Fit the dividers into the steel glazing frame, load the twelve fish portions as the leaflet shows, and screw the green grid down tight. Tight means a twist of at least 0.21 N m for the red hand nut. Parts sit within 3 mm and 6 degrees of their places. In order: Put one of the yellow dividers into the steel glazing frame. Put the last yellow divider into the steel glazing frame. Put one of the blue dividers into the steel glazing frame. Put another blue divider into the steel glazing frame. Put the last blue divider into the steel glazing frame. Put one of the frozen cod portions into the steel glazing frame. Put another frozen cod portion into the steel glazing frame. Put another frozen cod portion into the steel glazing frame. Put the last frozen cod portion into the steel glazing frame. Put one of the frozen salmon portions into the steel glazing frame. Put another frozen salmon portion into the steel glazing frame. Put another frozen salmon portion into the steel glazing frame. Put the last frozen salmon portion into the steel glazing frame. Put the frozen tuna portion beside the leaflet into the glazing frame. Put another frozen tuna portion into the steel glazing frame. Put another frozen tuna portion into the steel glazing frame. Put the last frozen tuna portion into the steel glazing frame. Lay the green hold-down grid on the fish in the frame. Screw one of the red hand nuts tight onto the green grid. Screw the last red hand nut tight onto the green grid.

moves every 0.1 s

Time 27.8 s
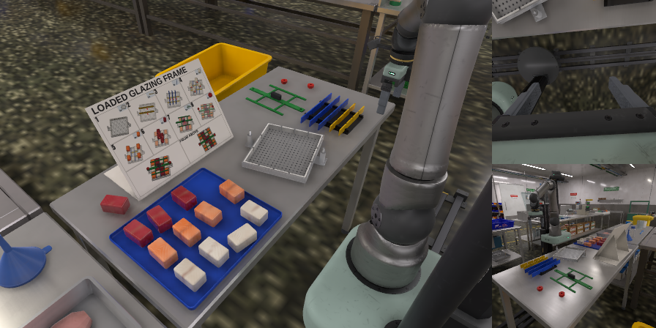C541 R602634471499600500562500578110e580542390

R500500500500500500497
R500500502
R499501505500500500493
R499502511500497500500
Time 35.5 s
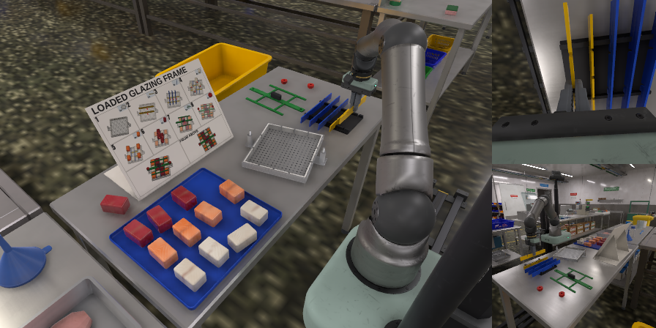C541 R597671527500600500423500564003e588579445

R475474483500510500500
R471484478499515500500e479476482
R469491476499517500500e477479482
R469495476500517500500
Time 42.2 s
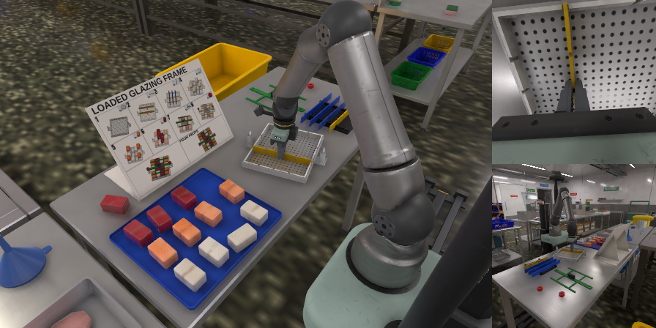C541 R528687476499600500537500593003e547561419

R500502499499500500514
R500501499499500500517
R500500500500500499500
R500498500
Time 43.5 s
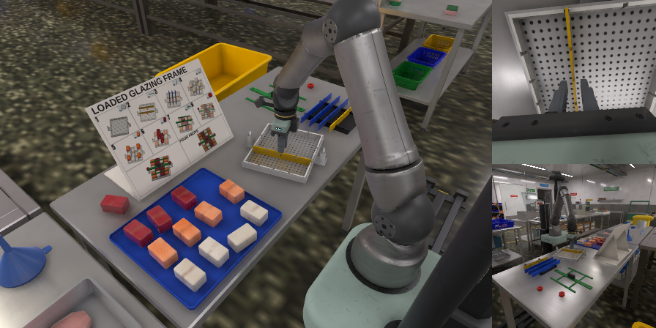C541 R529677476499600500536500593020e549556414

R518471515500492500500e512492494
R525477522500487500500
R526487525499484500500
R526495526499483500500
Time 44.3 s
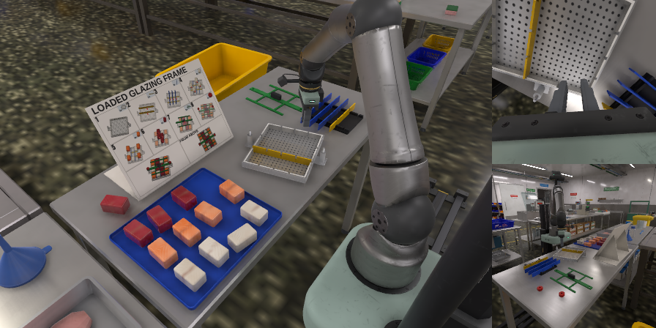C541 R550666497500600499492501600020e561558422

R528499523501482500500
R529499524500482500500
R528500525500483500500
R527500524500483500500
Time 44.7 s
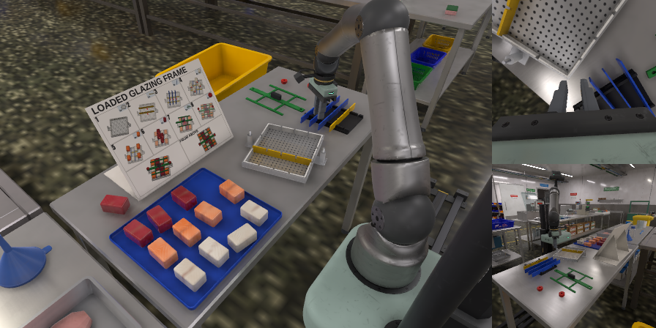C541 R563666507500600499466501594020e568562429

R526500524501483500500
R526501525501483500500
R526501525500482500500
R527501524500483500500
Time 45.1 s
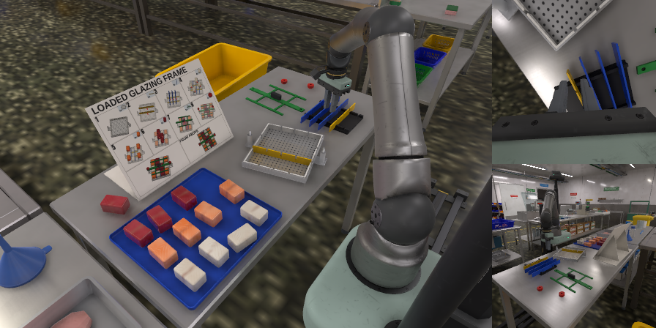C541 R575666519500600499442501581020e575569437

R529504524500483500500
R531507525500484500500
R530514525501487500500
R526520522501491500500
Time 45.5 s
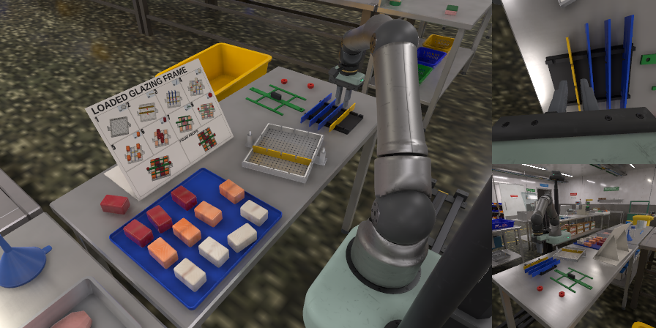C541 R588670530500600499424501565020e583579445

R516524516500495500500
R507524510500498500500
R502521504
R500517501
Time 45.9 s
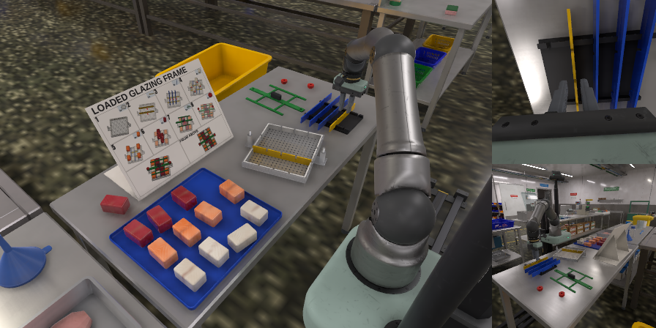C541 R592680535500600499421501561020e586588451

R499515500
R499513501
R500511501
R500509500
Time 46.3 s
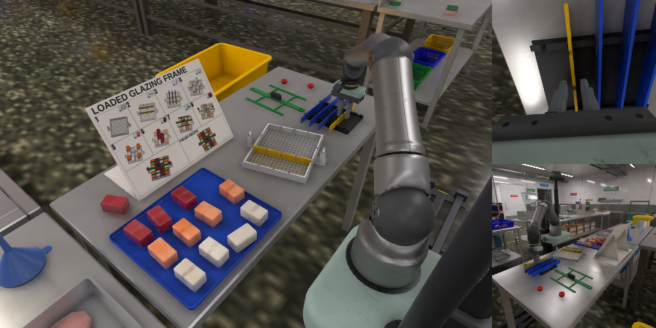C541 R592686535500600499421501562020e586591452

R500505500
hold
hold
hold
R500500500500500500480
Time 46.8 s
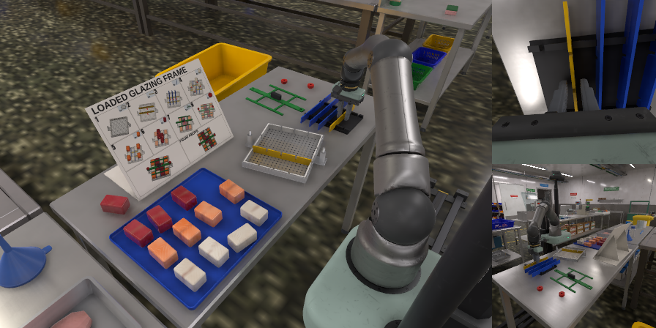C541 R592687535500600499421501562020e586591452

hold
hold
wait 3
R500496499
R500492499
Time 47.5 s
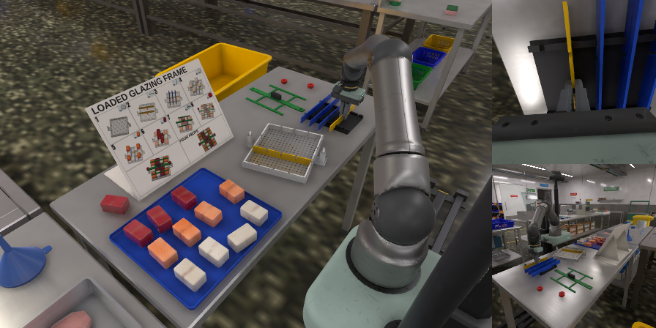C541 R592686535500600499421501562003e586591452

R500489499
R500488499
R500482500e496492496
R499476501
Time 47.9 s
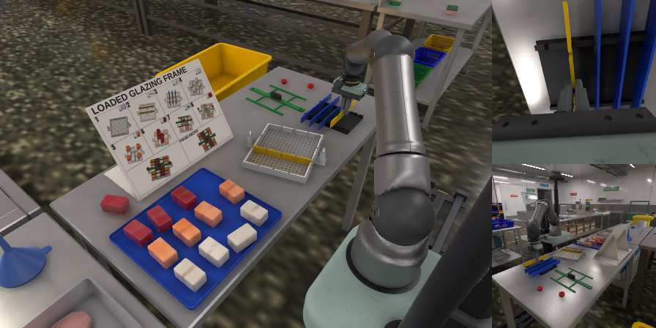C541 R592680535500600499421500562003e586588451

R492471497500503500500
R486469491500507500500
R480473485500511500500
R477482483500515500500
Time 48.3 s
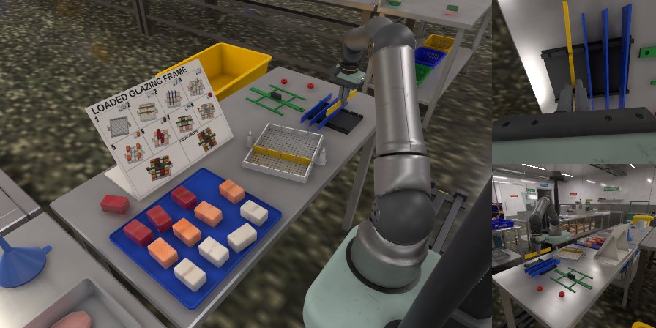C541 R586668531500600500428500569003e582579445

R476490482499517499500
R476494482499517499500
R476496482500517500500
R476498482500517500500
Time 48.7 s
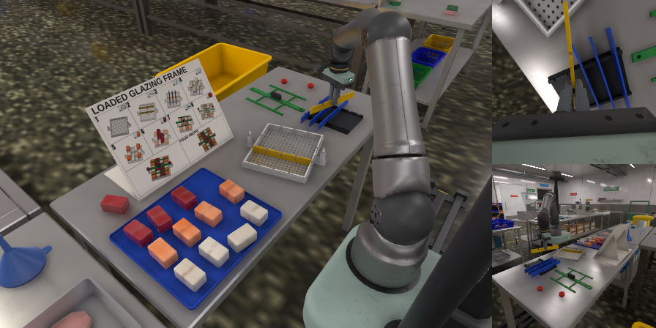C541 R576664523500600499448501586003e575571439

R476499483500517500500
R477500485500517499500
R478500485500517499500
R477499484500517500500
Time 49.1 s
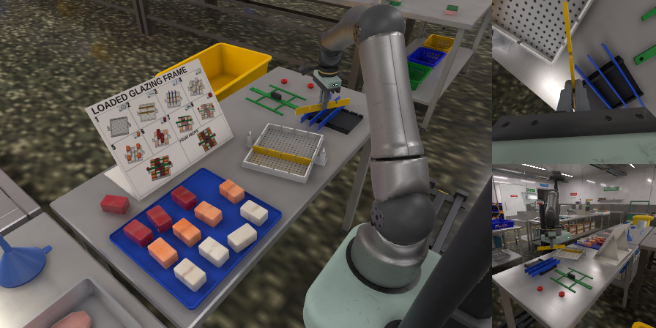C541 R565664515501600500473501596003e568566434

R477498484500517500500
R477499484500517500500
R476500484499517500500
R476500483499517500500
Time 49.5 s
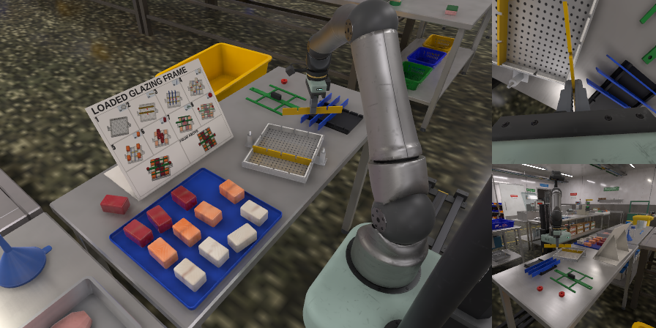C541 R555664508501600499499501600003e562563429

R476502484500517499500
R476506484500517499500
R474509483500517500500
R474511482500516500500
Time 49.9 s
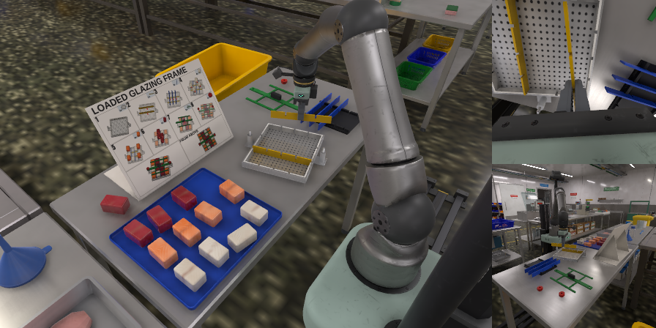C541 R544666500501600499526501597003e555561424

R477518484500511500500
R483525488500506500500
R491526493500503500500e488509505
R498523497
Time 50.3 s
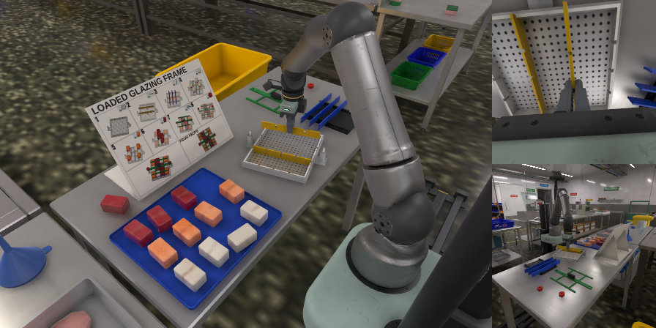C541 R536676495502600499537501593003e549563424

R500516500
R501511500
hold
R500501500
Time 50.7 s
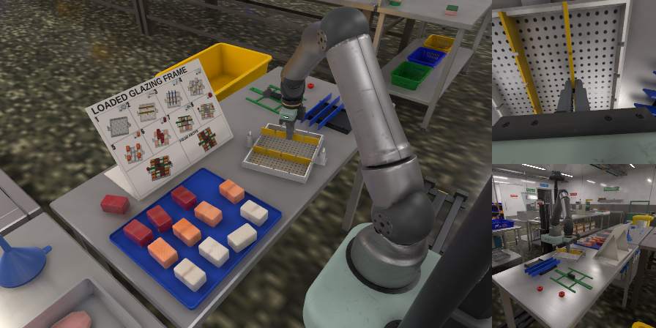C541 R536681495502600499537500593003e548566426

R500500500
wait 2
R499500499
R499501498
R499502498
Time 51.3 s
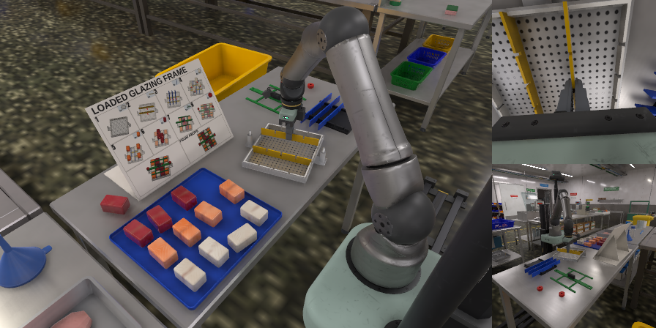C541 R536681494502600499537500593003e548565426

R500502498
R500502499
hold
hold
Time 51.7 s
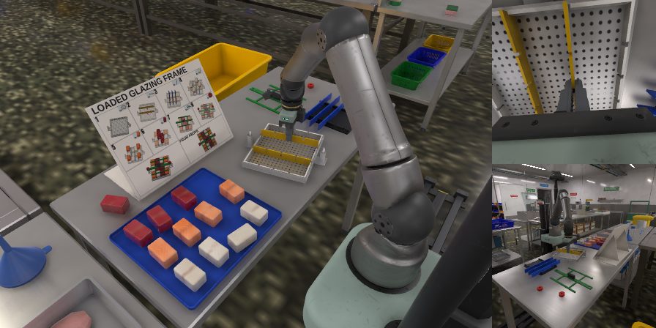C541 R536682494501600499537500593003e548566426

hold
R499501500
R499502501
R499502501
R499502500
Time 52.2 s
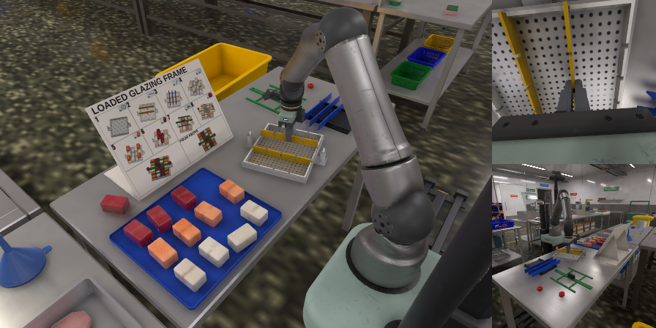C541 R536683494501600499537500593003e548566427

hold
R499501500
R499501500
R499501499500500501500
R499502499
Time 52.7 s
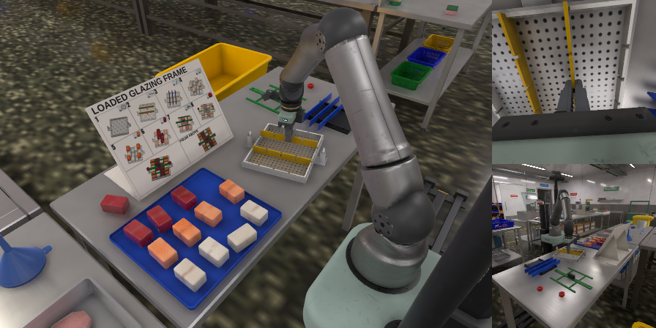C541 R535683494501600499538500593003e548566427

R499502499501499501500
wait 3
R499501500
hold
R499502501
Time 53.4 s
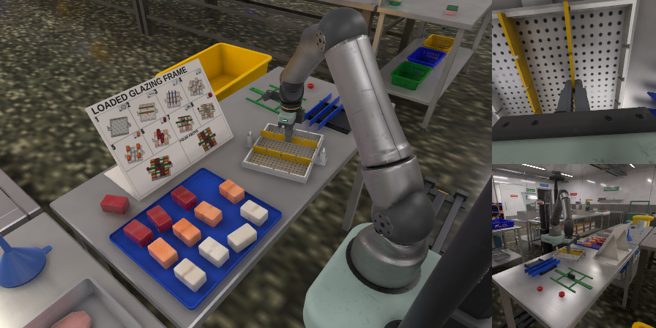C541 R535683494501600500537500593003e548566427

hold
hold
R500501501
R500501502500500501500
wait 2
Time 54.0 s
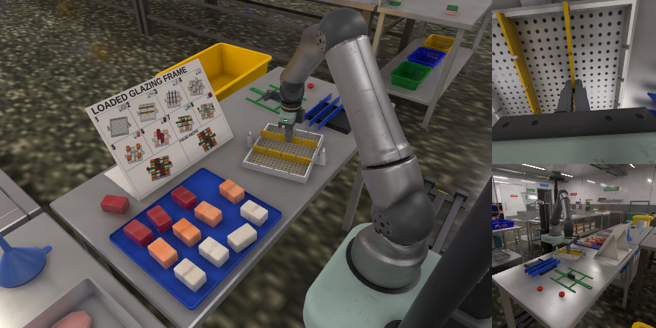C541 R536684494501600499537501593003e548566427

R500500501
R500501501500500501500
R501502501
hold
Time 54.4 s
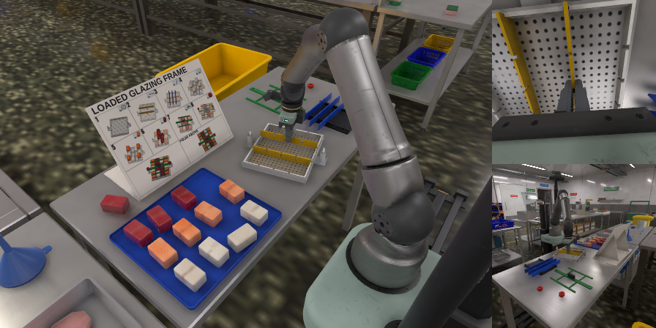C541 R536684494499600499537501593003e549567428

R501501501501500500500
hold
hold
R501502501
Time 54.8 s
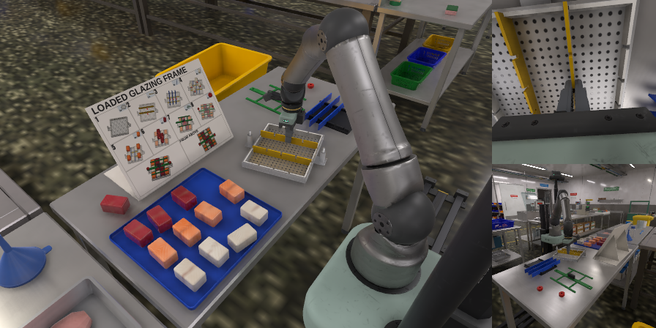C541 R536684494499600499537501593003e549567428

R501504500
R501505500
R501505500
R501505500
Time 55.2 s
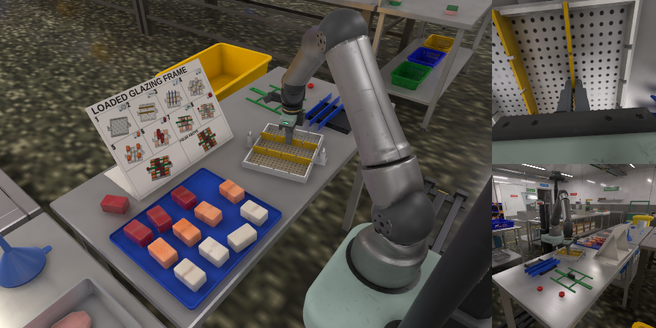C541 R536686494499600500537500593003e549567428

R500504501
R500503501
R500503501
hold
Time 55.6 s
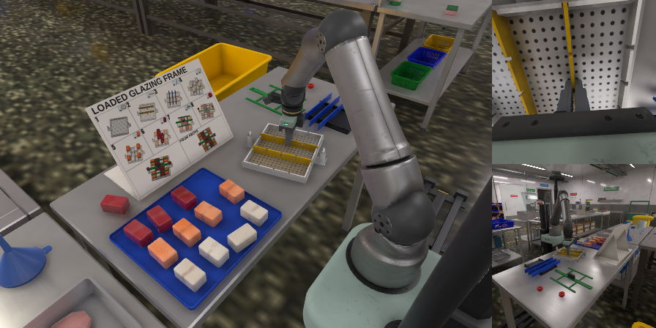C541 R536687494499600500537501593003e549568429

hold
R501501501500500499515
R501499501500500499517
hold
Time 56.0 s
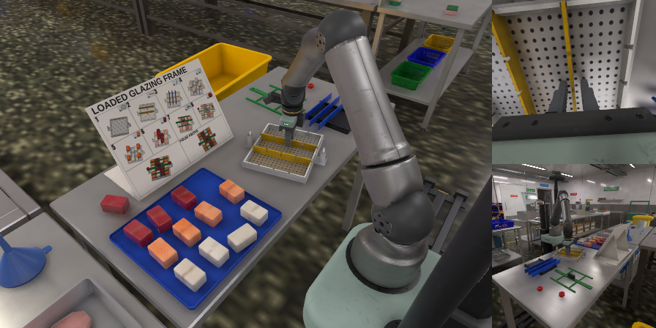C541 R536687495500600500537500593020e549568429

R500498499500500500500
hold
hold
hold
R500496500
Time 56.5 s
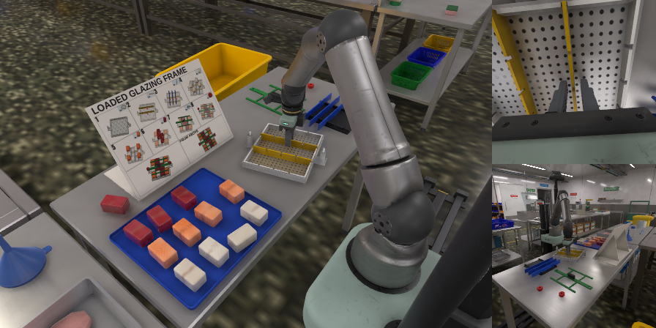C541 R536687494499600500537500593020e549568429

R500492500
R500485500
R502479501
R510476508500497500500
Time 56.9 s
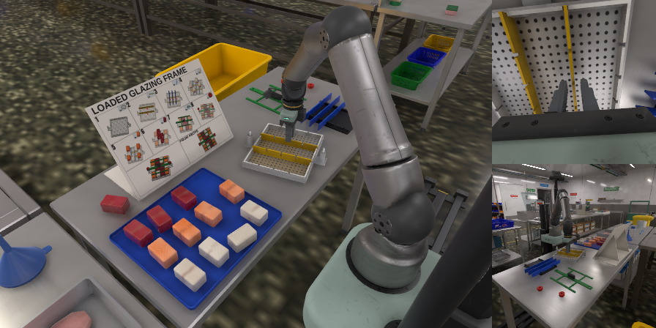C541 R536681494499600500537500593020e550565426

R517478516500493500500
R521486519500488500500
R521492519500484500500
R519496518500482500500
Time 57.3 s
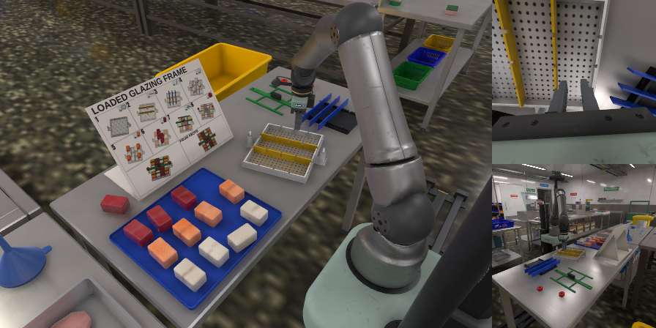C541 R545673502499600500521500598020e556564428

R517498517500482500500
R517499517500482500500
R520500517500482500500
R521501518500482500500
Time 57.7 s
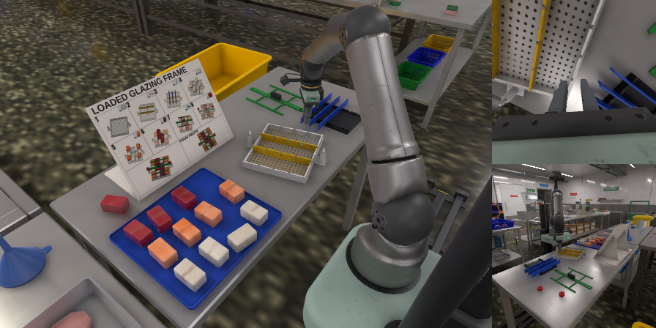C541 R553673510500600499492501600020e562567433

R520500519500483500500
R520500518500483500500
R519500518500482500500
R518500518500482500500
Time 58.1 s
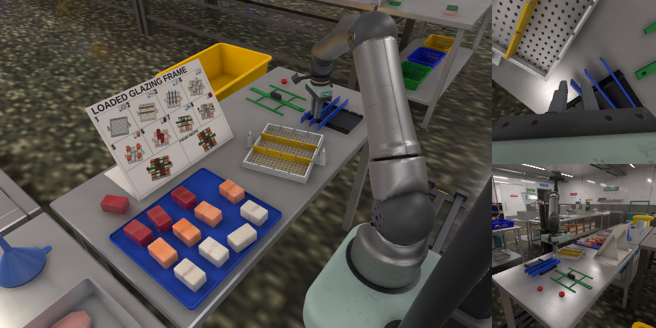C541 R561673517500600499469501595020e568572439

R517500518501482500500
R518501518501483500500
R518501519500483500500
R518502519500482500500
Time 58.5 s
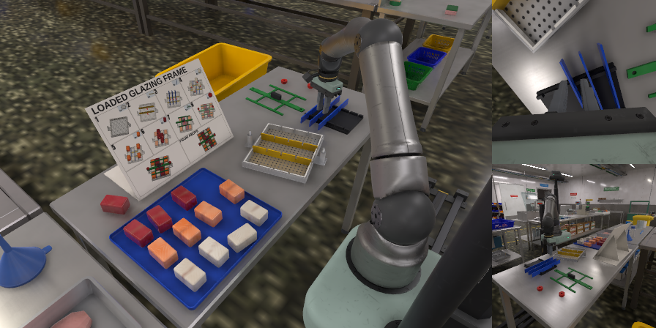C541 R570673527500600499442501581020e574578444

R518502519500482500500
R522504521500484500500
R524507522500486500500
R522510519500491500500
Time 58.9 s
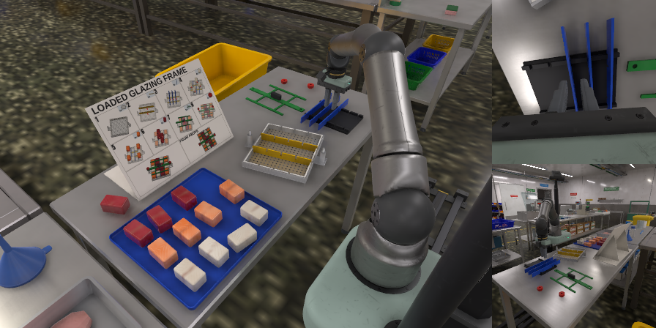C541 R579675536500600499423501564020e580587451

R517513515
R510516510501499500500
R505516504
R502515501
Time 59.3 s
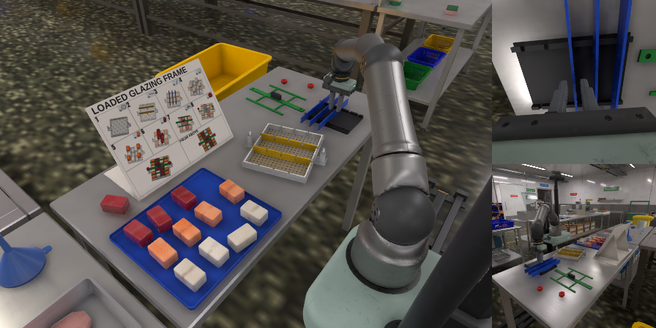C541 R584681541500600499421501561020e583595454

R500514500
R500512499
R499509499
R500505500
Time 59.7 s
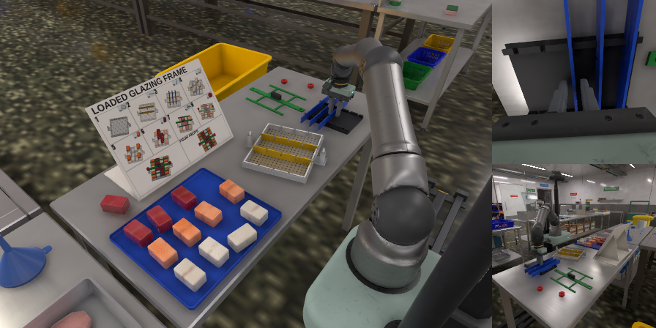C541 R584687540500600499421501561020e583597455

hold
hold
hold
R500500500500500500480
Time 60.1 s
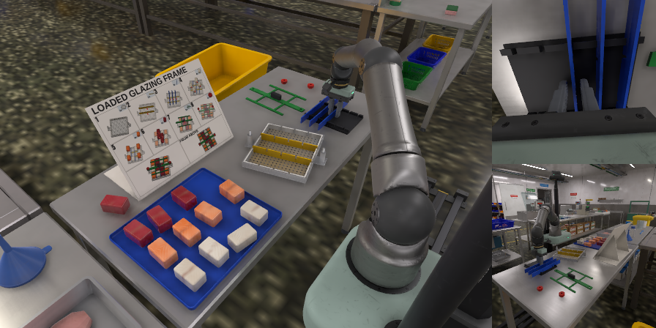C541 R584687541500600499421501561020e583597455

hold
hold
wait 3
R500496500
R500492499
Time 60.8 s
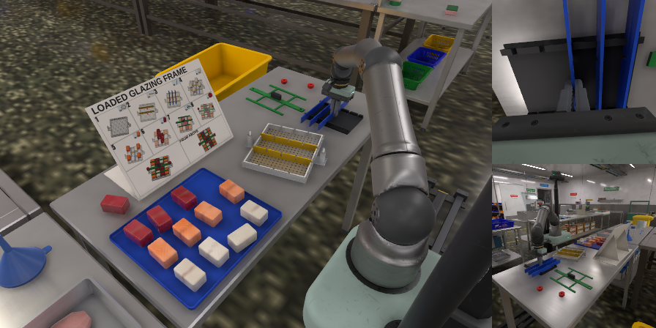C541 R584687541500600499421501561003e583597455

R501488499
R501486499
R498482497
R494477493
